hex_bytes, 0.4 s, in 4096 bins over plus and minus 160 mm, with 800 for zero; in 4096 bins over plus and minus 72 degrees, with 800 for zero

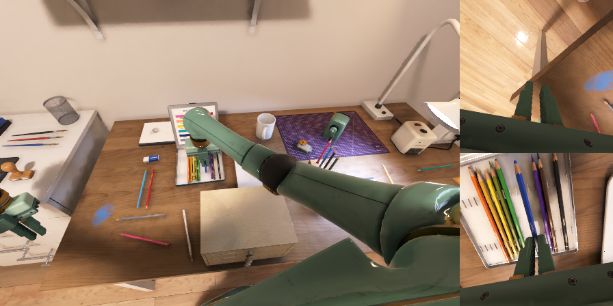R -94 572 430, 0 100 0, 99 0 14, 6. L -552 554 166, 15 97 -20, 81 0 59, 12. Base. Head -22 50. Camera 625, 0 77 64, 100 0 0

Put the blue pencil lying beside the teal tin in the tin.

7FC7F0806800800800FEF800800800800800800E30800800800800800
